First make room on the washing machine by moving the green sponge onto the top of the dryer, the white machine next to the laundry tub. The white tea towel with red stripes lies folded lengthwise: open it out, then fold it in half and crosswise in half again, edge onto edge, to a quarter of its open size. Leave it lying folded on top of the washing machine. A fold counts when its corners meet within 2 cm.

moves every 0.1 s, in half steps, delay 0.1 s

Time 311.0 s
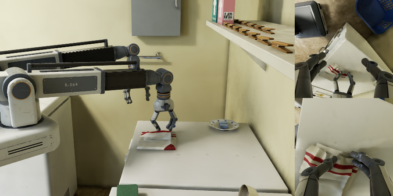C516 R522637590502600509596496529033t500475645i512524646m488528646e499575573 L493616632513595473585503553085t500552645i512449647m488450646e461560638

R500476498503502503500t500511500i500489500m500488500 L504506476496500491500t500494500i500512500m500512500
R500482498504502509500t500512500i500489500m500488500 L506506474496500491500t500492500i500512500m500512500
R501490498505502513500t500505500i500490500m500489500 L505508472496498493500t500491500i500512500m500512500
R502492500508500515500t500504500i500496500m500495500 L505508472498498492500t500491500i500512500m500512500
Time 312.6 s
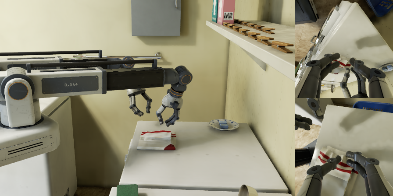C516 R523631590472593523594521527011t500485645i512514646m488513646e517572567 L499625609533587464584490553023t500522645i512482646m488482646e455571623

L508510465498498492500t500496499i500502500m500502499
L508510465496500493500t500499501i500498501m500498500
L508510465496500493500
L506512466497500495500
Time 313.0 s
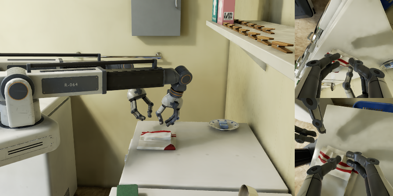C516 R523631590472593523594521527011t500485645i512514647m488514646e517572567 L502628602538584462583487554019t500520645i512483646m488483646e454575617

L508510465499500494500
L508508467498500492500
L504506474
L501504481497498497500
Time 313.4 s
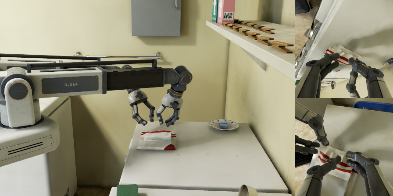C516 R523631590472593523594521527011t500485645i512514647m488514646e517572567 L504631594542582461582484554021t500520646i512482647m488481646e454579611

hold
hold
L498498500
hold
hold
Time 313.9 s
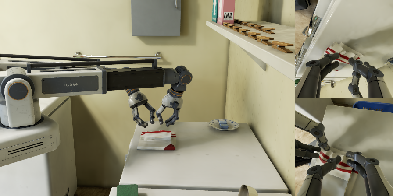C516 R523631590472593523594521527011t500485645i512514647m488514646e517572567 L504632593543581460582484555021t500520646i512482647m488481646e454580611

hold
hold
L496496501
hold
L498498500
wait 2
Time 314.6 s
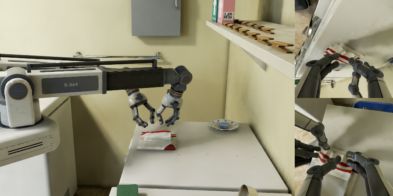C516 R523631590472593523594521527011t500485645i512514647m488514646e517572567 L504632593543581460582484555021t500520646i512482647m488481646e453580611

R500512498 L509506494
R499526496 L518518489
R499532496 L514524490
R498526499 L505524495
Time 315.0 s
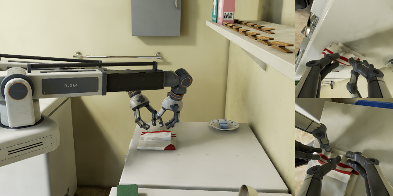C516 R524635589472593523594521527012t500485645i512514647m488514646e517575566 L507634592543581460582484555021t500520646i512482647m488481646e456582610

R498520500 L497520497502500500500
R498514500 L498514499
R498508500 L498506499
L498502499
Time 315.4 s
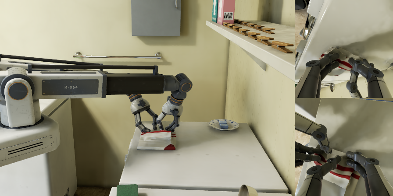C516 R524639590472593523594521527012t500485645i512514647m488514646e517579566 L507638591543581461582483555021t500520646i512482646m488481646e456585609

R498500499 Li500499500
hold
Li500498501
Rm500501501
Li500497501
R500498502m500502501
R504500501
R509500502
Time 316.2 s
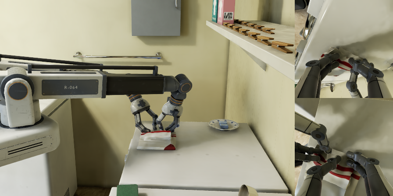C516 R524639589472593523594521527011t500485645i512514647m488513646e517580566 L507639591543581461582483555021t500520646i512482646m488481646e456586609

R511498501 Li500496502
R513498501m500504501
R513498501m500504502
R513498501m500505502
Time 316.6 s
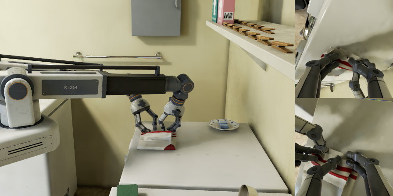C516 R526640590472593523594521527011t500485645i512514647m488512646e520580567 L507638591543581461582483555021t500520646i512482646m488481646e456586609

R513498503
R513498501 Li500496502
R511498501m500506502 Li500495502
hold
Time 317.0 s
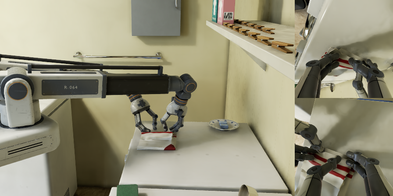C516 R529639590472593523594521527011t500485645i512514647m488512646e523580567 L507638591543581461582483555021t500520646i512482647m488481646e456586609

hold
Rm500507502
hold
Rm500507502 Li500494501
R500500500m500507502 L498496500
Rm500507502 L498490500
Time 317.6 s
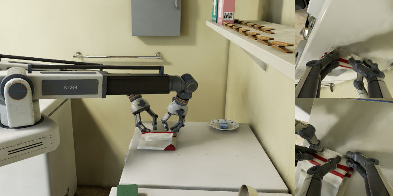C516 R530639590472593523594521527011t500485645i512514647m488513646e523580567 L507638591543581461582483555021t500520646i512482647m488481646e456586609

L499482502
Rm500508502 L495476505
L478474510i500502500
R498498500m500507502 L464478511i500504499
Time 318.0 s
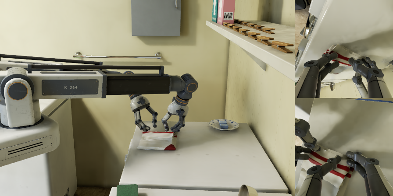C516 R530639590472593523594521527012t500485645i512514647m488514646e523580567 L507635592543581461582483555024t500520646i512477648m488481646e456583610

R498494500 L471486507
R498490500 L488492503i500503499
R498490499m500504502
hold
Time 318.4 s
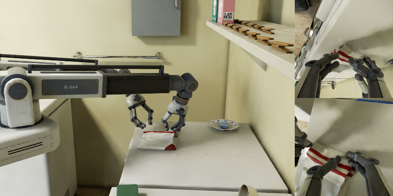C516 R530638590472593523594521527014t500485645i512514647m488519648e523579567 L502633593543581461582483555022t500520646i512480647m488481646e451581611

Rm500500501
Rm500498500
Rm500497499
R498498500m500497499
Rm500496498 L498498499
R499498502 L499498496
hold
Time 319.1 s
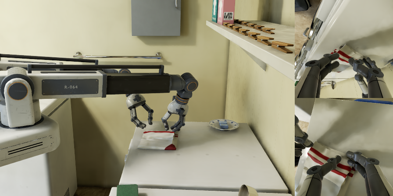C516 R530638590472593523594521527013t500485645i512514647m488516647e523579567 L502633593543581461582483555022t500520646i512481647m488481646e451581611

L498496499
hold
hold
R498492499 Lt500509500i500492500m500491500
R498484499 Lt500517500i500483500m500483500
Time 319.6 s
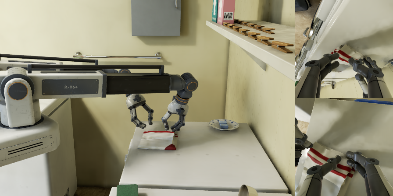C516 R530638591472593523594521527012t500485645i512514647m488514647e523579568 L502633593543581461582483555022t500520646i512481647m488481646e451581610

R498476499 Lt500518500i500482500m500482500
R498470499 L498498500500498502500
R494470493 L497498503
R490474484 L497498503499498504500
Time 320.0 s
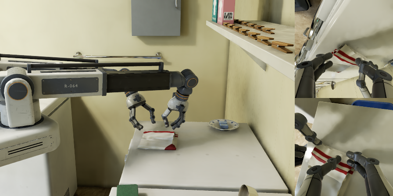C516 R530634590472593523594521527012t500485645i512514647m488514647e523576567 L502633593543582461581484556057t500538646i512463647m488464646e452581610

R487478474 L494498508500496506500
R483480467 L494498510500496508500
R482482463 L493498512502496508500
R480482462 L495498512502496508500
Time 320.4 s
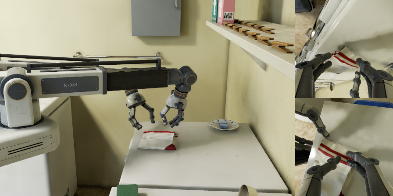C516 R527630585473593523594521527012t500485645i512514647m488514647e521572563 L501633595540584462581488558059t500539646i512462647m488462646e452580611

R480482464 L493498512500494508500
R483482465498500500500 L492500510500494508500
R486486470 L494500508500496508500
R488488478 L496498507
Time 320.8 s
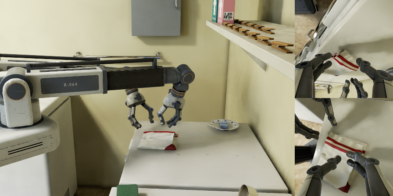C516 R524627577472593523594521527012t500485645i512514647m488514647e516569555 L500634597536586464579493561059t500539646i512462647m488462646e454579613

hold
hold
hold
R481502490 L501500496
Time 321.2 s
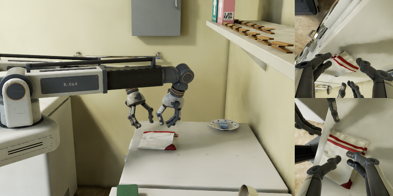C516 R523626575472593522594521527012t500485645i512514647m488514647e516568554 L500634598535586464579493561059t500539646i512462647m488462646e454579613

R462508481 L504502491
R438516466 L507504486
R421522458 L508506483
R412526452 L510508483
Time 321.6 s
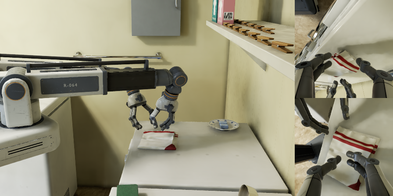C516 R512630569472593523594521527012t500485645i512514647m488514647e504571549 L502635596535587464579493561059t500539646i512462647m488462646e456580611

R412526452 L509510487
R426526461 L508510492
R445526471 L509508494
R469526485 L507506496
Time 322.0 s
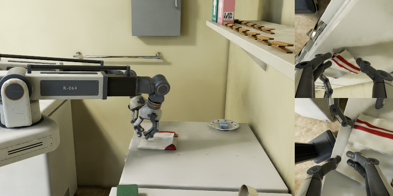C516 R498635561472593523594521527012t500485645i512514647m488514647e491575542 L504637594535586464579493561059t500539646i512462647m488462646e458582610

R488524495 L506504499
R498516499 L508500500
R500508500 L513498501
L516498500
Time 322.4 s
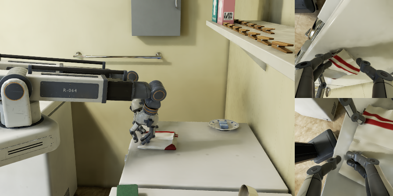C516 R495639560472593523594521527012t500485645i512514647m488514646e488579540 L506638593535586464579493561059t500539646i512462647m488462646e460583610

L515500500
L510502499
Rm500502501 L502506500
hold
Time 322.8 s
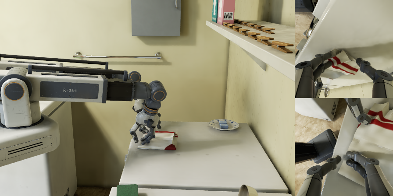C516 R496640560472593522594521527011t500485645i512514647m488513646e488579540 L509639593535586464579493561059t500539646i512462646m488462646e463583610

Rm500502502
hold
Li500499501
Rm500503501
Rm500503501 L499504502
R498502500 L499504504502500500500
Rm500503501 L500506508i500499501
Rm500504502 L501506512i500499501
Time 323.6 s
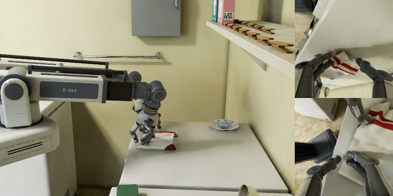C516 R496640560472593522594521527011t500485645i512514647m488513646e488579540 L509639594535587464579494561060t500539646i512461646m488462646e463583610

L500506515
L500506515i500501501
L500506515i500502501
Rm500505502 L499506513i500503501
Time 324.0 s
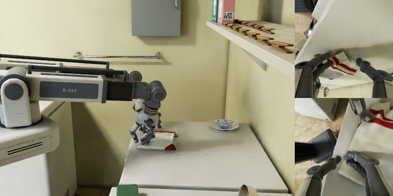C516 R496640560472593522594521527011t500485645i512514647m488513646e488579540 L509639595534587464579494561061t500539646i512459647m488462646e464583612

L499506511i500504500
Li500505500
Li500506500
L499506504i500506500
Li500507500
R498502500m500506502 L500506508
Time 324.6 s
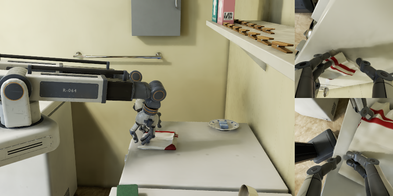C516 R496640560472593522594521527011t500485645i512514647m488513646e488579540 L509639596534587464579495561061t500539646i512459647m488462646e464583613

L501506510i500508500
L501506512i500508500
L501504510i500508500
L500500508i500508500
